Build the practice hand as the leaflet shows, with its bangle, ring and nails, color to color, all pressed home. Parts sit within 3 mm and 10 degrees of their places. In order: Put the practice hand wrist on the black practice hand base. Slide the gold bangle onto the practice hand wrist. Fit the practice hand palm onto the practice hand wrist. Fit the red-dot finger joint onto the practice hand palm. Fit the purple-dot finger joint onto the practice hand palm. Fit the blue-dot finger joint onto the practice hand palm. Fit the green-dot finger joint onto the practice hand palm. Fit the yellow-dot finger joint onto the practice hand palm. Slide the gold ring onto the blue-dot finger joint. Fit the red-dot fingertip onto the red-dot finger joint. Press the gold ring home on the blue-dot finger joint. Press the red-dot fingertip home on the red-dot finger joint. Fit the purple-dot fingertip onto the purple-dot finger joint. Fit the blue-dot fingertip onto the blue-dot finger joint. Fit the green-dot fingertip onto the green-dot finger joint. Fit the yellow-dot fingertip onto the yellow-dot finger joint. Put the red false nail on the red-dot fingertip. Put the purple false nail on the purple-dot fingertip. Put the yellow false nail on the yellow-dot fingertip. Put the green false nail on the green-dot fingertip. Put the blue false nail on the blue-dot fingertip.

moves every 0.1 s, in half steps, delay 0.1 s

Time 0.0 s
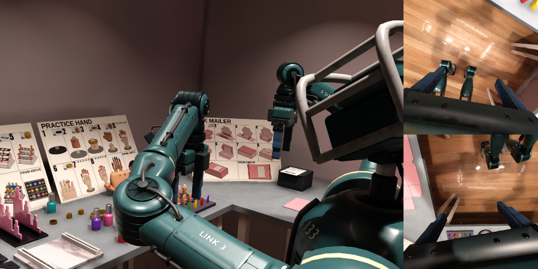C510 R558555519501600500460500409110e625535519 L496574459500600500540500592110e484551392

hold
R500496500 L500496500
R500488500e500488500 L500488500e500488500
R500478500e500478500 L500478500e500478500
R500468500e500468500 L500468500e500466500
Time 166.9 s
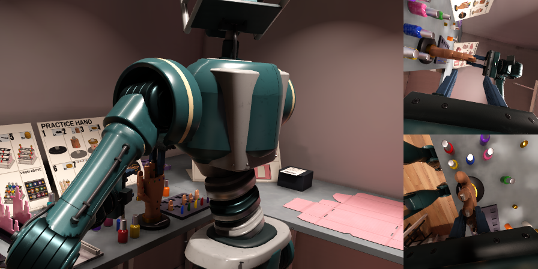C510 R469586554500600500420500560020e522509603 L456580514525500597500400500056e448569386

hold
hold
hold
R499502498
R499504498
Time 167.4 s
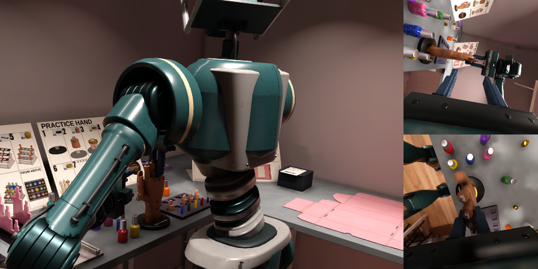C510 R469587554500600500420500560020e522510603 L456580514525500597500400500056e448569386

R499506498
R499508498
R500508500
R498510499
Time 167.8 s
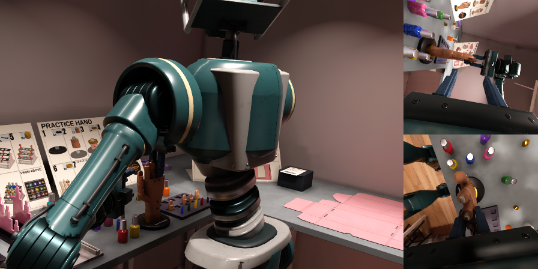C510 R469587554500600500420500560020e522510603 L456580514525500597500400500056e448569386

R499512498
R499514498
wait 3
R498512499
hold
R498508499e497496497
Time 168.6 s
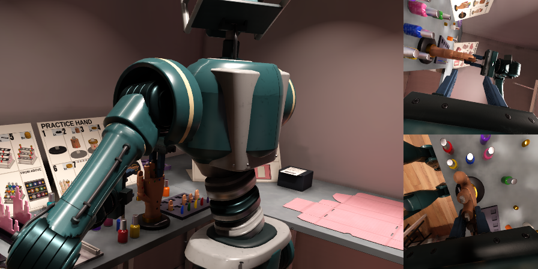C510 R469588554500600500420500560020e522510603 L456580514525500597500400500056e448569386

R500504500
R499500498
R499496498
R500494500
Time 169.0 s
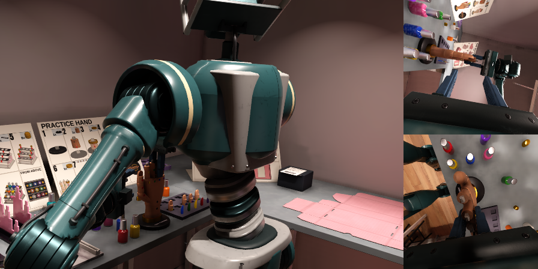C510 R469587554500600500420500560020e521509603 L456580514525500597500400500056e448569386

R500494500
hold
hold
hold
R501494498
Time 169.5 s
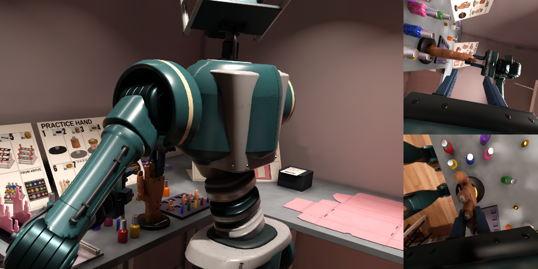C510 R469587554500600499420500560020e522509603 L456580514525500597500400500056e448569386

R501486498
R500476500
R500470500
R500468500
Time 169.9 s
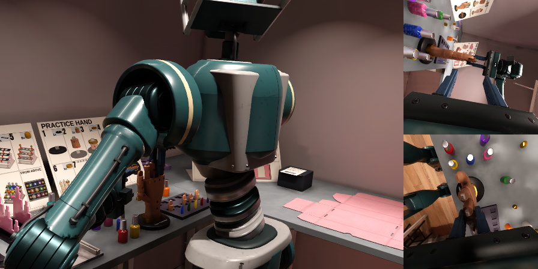C510 R469583554500600499420500560020e523507603 L456580514525500597500400500056e448569386

R499472502
R501474502
R502478501
R501486498
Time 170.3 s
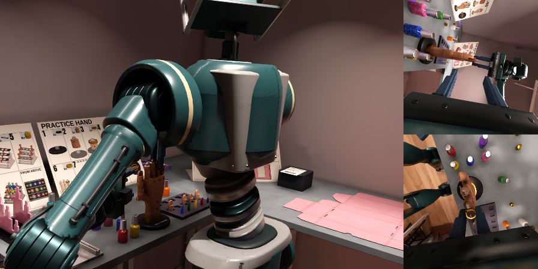C510 R469577554500600499420500560020e525504603 L456580514525500597500400500056e448569386

hold
R500502500
R500508500
R500510500
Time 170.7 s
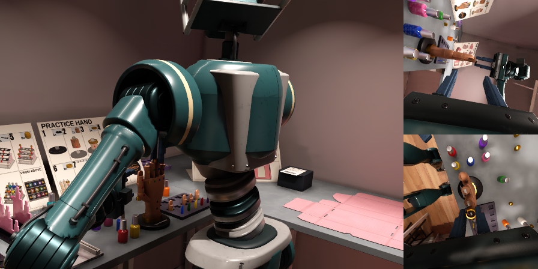C510 R470576554500600499420500560020e524504603 L456580514525500597500400500056e448569386

hold
R500504500
hold
hold
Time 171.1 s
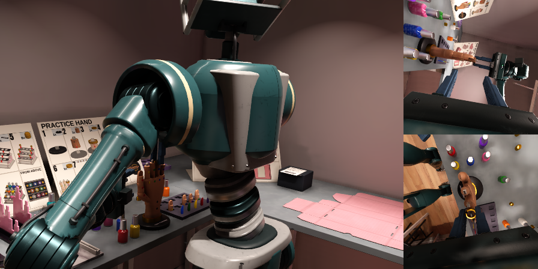C510 R469577554500600499420500560020e524505603 L456580514525500597500400500056e448569386

hold
R498504499
R498508499
R500512500
R502516501
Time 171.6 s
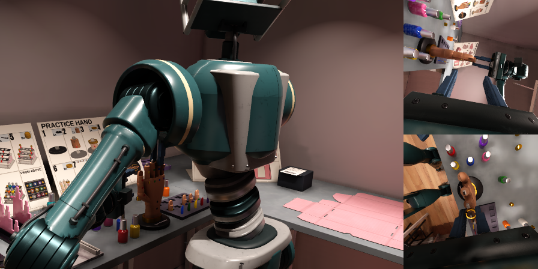C510 R469579554500600499420500560020e524506603 L456580514525500597500400500056e448569386

R502520501
R500522500
R498522499
R498520499
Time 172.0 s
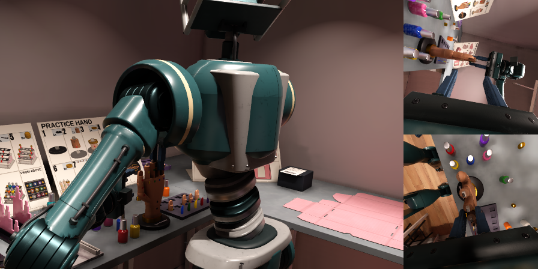C510 R469582554500600499420500560020e523507603 L456580514525500597500400500056e448569386

R500518500
R500518500
R500514500
R500510500
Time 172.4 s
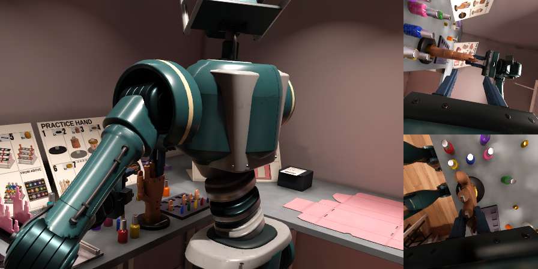C510 R469586554500600499420500560020e522510603 L456580514525500597500400500056e448569386

R500508500
R500508500
R500510500
R500512500
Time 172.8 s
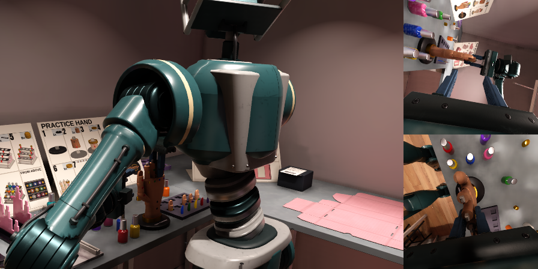C510 R469588554500600500420500560020e522510603 L456580514525500597500400500056e448569386

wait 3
R500510500
R500508500
R500506500
R498502499e498494499
R500500500
R500498500
hold
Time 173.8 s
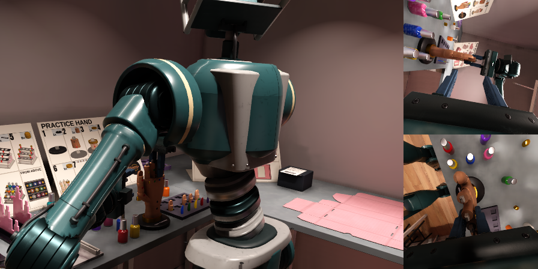C510 R469587554500600499420500560020e522509603 L456580514525500597500400500056e448569386

hold
hold
hold
R501500498
hold
R501502498
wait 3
R499500498500500500515
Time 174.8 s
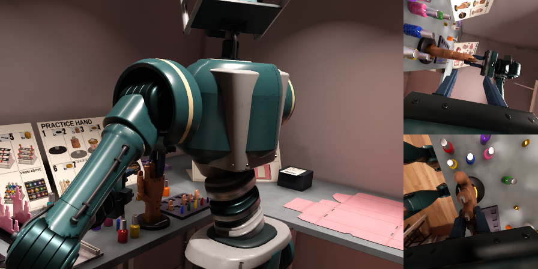C510 R469587554500600500420500560020e522509603 L456580514525500597500400500056e448569386

R499500498500500500513
hold
hold
hold
hold
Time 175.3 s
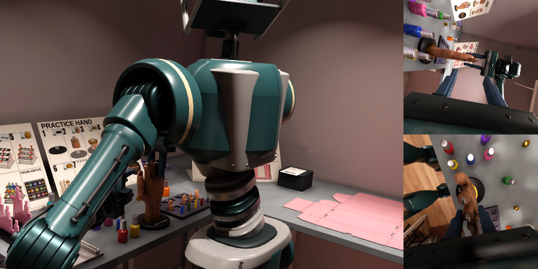C510 R469587554500600500420500560033e521509603 L456580514525500597500400500056e448569386

R500494500
R499484502
R499468502
R499454502
R498442499500502500500
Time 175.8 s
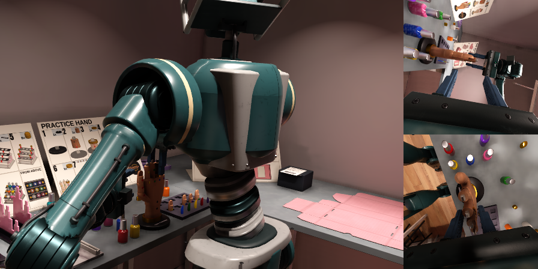C510 R469583554500600500420500560033e523506603 L456580514525500597500400500056e448569386

R495440495500504500500
R490450485500510500500
R482466473500516500500
R475484460500520500500e456480478
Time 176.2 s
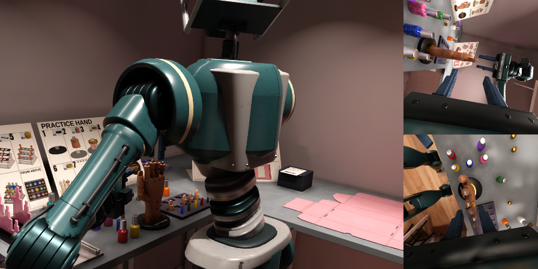C510 R468571552499600500423500564033e521501602 L456580514525500597500400500056e448569386

R472502456501522498500e447486474
R474518458500518500500
R477528463500512500500
R484534475
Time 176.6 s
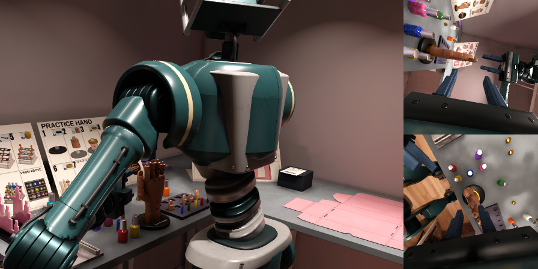C510 R462572543500600500433500574033e510501596 L456580514525500597500400500056e448569386

R490538485
R493542496
R496542501
R498536499
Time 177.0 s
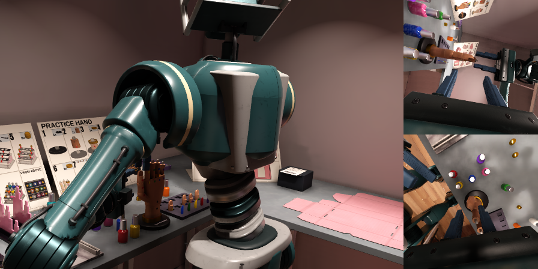C510 R460580541500600500434500575033e507504595 L456580514525500597500400500056e448569386

R501530498
R501522498
R500514500
R500506500
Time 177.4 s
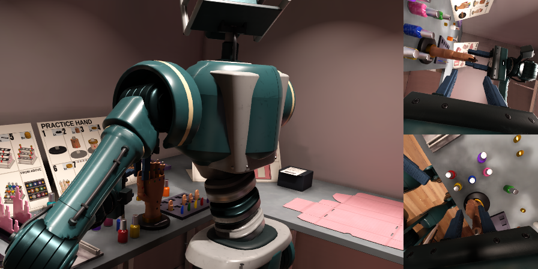C510 R460586540500600500434500575033e505508595 L456580514525500597500400500056e448569386

R500502500
hold
hold
R500500500500500500476
hold
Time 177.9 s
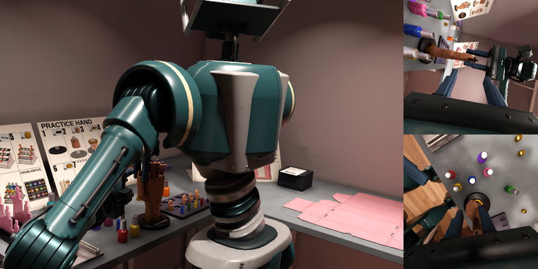C510 R460587540500600500434500575032e505508595 L456580514525500597500400500056e448569386

hold
hold
hold
hold
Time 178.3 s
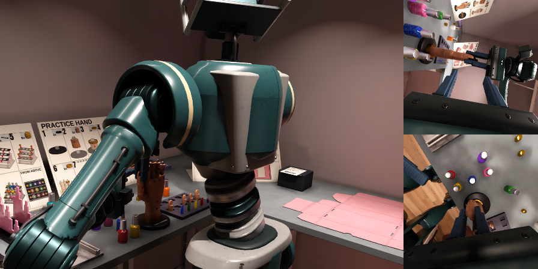C510 R460587540500600500434500575019e505508595 L456580514525500597500400500056e448569386

hold
hold
hold
R500498500
R500496500
R499496498
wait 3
R501494498
R501492498
R501492498
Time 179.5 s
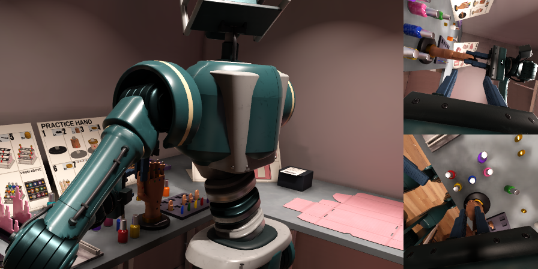C510 R460587540500600500434500575019e505508595 L456580514525500597500400500056e448569386

R500496500
hold
hold
R501500498
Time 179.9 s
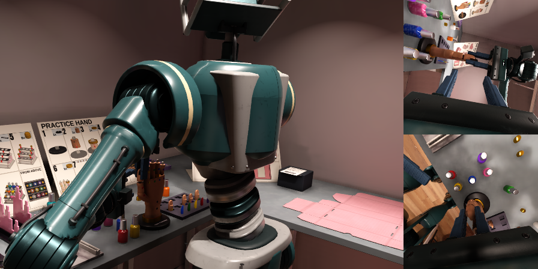C510 R460586540500600500434500575019e505508595 L456580514525500597500400500056e448569386

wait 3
R500500500498500499509
hold
hold
R501500498500500500509
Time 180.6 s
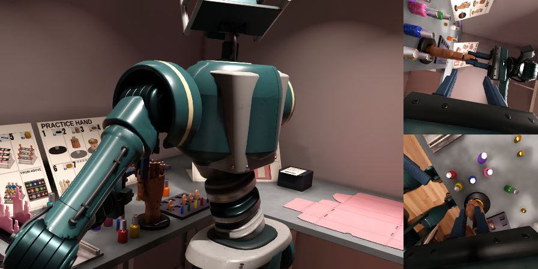C510 R460586540500600499434500575019e505508595 L456580514525500597500400500056e448569386

R501498498
hold
R501496498
R500496500
R500496500500500500509
hold
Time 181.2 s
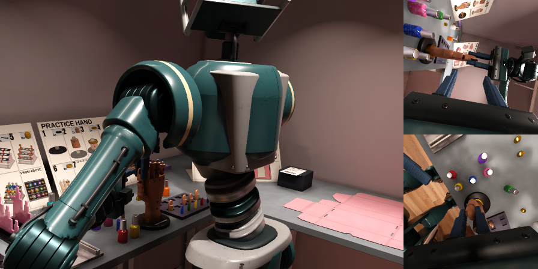C510 R460585540500600499434500575019e505507595 L456580514525500597500400500056e448569386

R500500500
hold
R500500500500500500490
hold
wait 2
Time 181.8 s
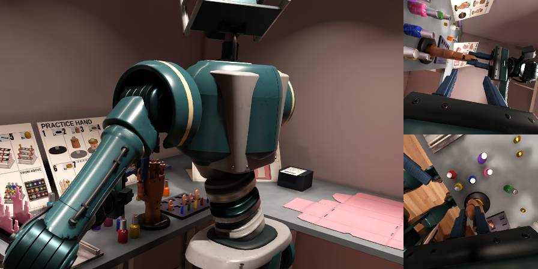C510 R460585540500600500434500575019e505507595 L456580514525500597500400500056e448569386

R500498500
R501496498
R499494498
R498498499
R498504499
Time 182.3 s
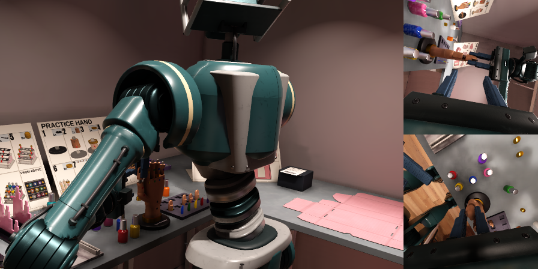C510 R460584540500600499434500575019e505507595 L456580514525500597500400500056e448569386

R500508500
R500510500
R502508501
R502510501
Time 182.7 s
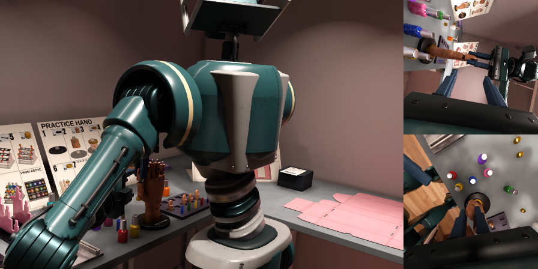C510 R459585540500600500434500575019e505507595 L456580514525500597500400500056e448569386

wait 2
R502506501
R504504501
R504498501
R502494501
R500490500
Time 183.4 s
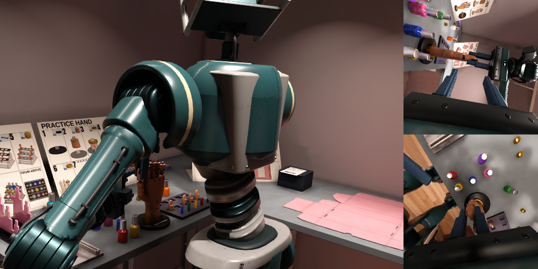C510 R460585540500600500434500575019e505507595 L456580514525500597500400500056e448569386

R500490500
Re500490500
hold
hold
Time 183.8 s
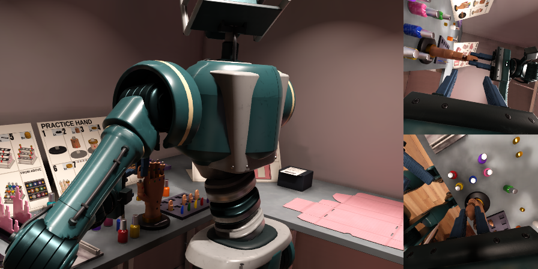C510 R460583540500600500434500575019e505506595 L456580514525500597500400500056e448569386

hold
hold
R500500500
R500502500
R499506502
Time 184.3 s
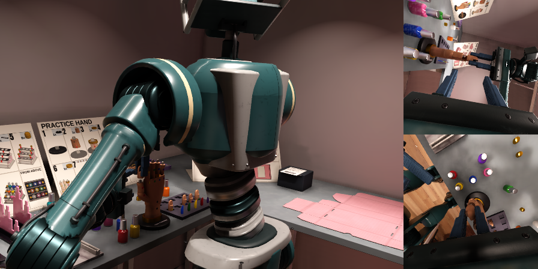C510 R460583540500600500434500575019e505506595 L456580514525500597500400500056e448569386

R498506501
R498504499
hold
hold
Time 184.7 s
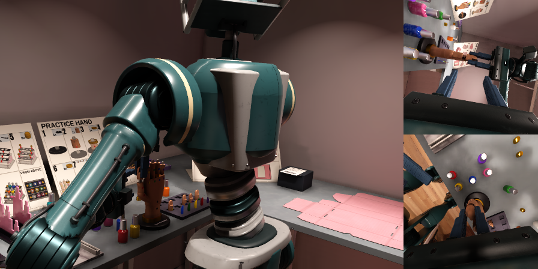C510 R460584540500600500434500575019e505506595 L456580514525500597500400500056e448569386

hold
R502500501
hold
R501502502
R501506502
R501510502
R502510501
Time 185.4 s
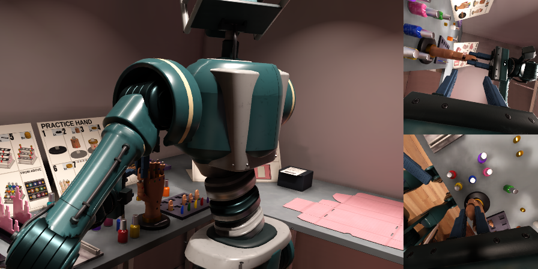C510 R460585540500600500434500575019e505507595 L456580514525500597500400500056e448569386

R500508500
R502508501
hold
hold
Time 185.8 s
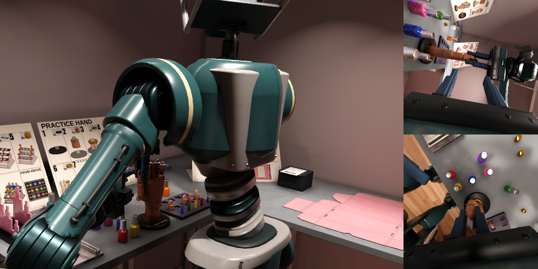C510 R460586540500600499434500575019e505508595 L456580514525500597500400500056e448569386

hold
R500502500
R499504502
R501506502
R502508501
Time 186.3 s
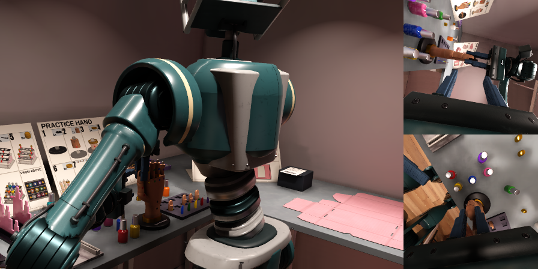C510 R460587540500600499434500575019e505508595 L456580514525500597500400500056e448569386

R502510501
R502512501
R502514501
R502516499
R502514501
R502510501
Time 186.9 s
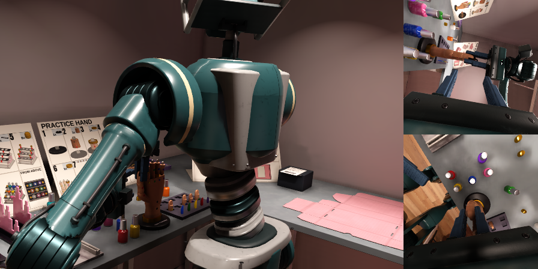C510 R460587540499600500434500575019e505508595 L456580514525500597500400500056e448569386

hold
R502508501
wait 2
R502508501500500500509
hold
R502506501500500500509
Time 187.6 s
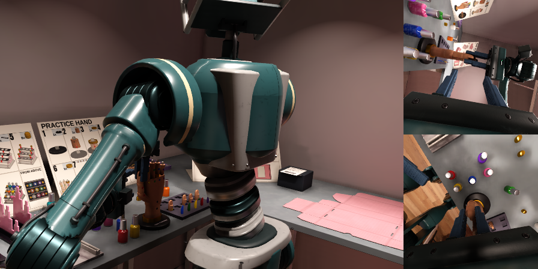C510 R460587540499600500434500575019e505508595 L456580514525500597500400500056e448569386

hold
R502504501501500498509
R500502500
R500498500
R502494501
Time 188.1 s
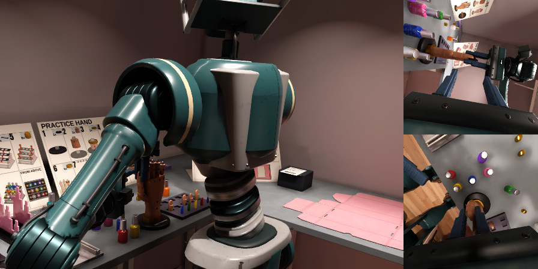C510 R460587540500600500434500575019e505508595 L456580514525500597500400500056e448569386

R500492500
R500492500
hold
hold
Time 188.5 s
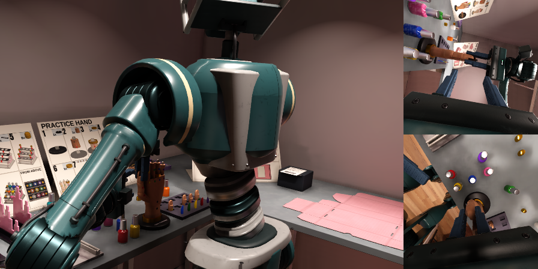C510 R460587540500600500434500575019e505508595 L456580514525500597500400500056e448569386

hold
R500496500499500502515
R500496500500500500512
hold
hold
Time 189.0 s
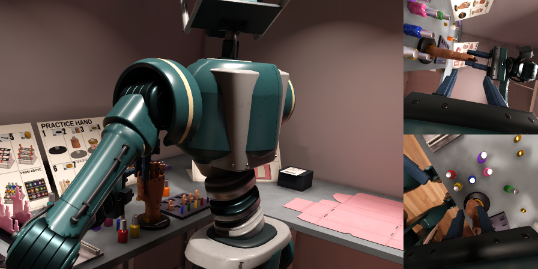C510 R460586540500600500434500575031e505507595 L456580514525500597500400500056e448569386

hold
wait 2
R498492499
R498482499
R498470501
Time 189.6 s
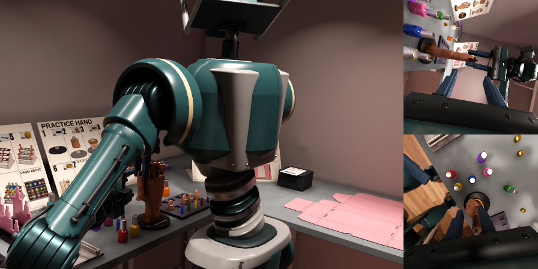C510 R460584540500600500434500575031e505507595 L456580514525500597500400500056e448569386

R499458502
R502450507
R505444514
R509450527
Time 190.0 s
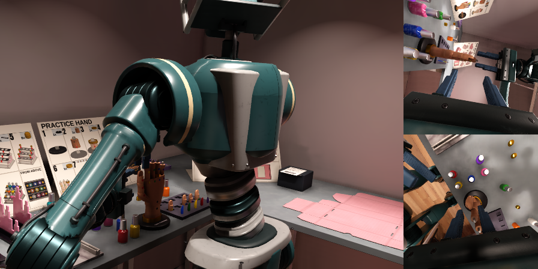C510 R460574542500600500434500575031e509502596 L456580514525500597500400500056e448569386

R512462542e547480517
R520478559e560490524
R529488570e571502529
R538500576500500500500e579510529
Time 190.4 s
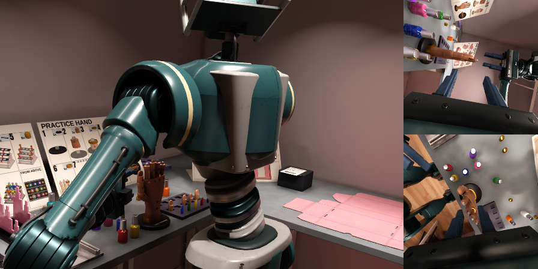C510 R463568551500600500434500575031e517499599 L456580514525500597500400500056e448570386

R542512577e582516526
R545518574500498500500e581520521
R549524575e584524518
R553526574e586526512
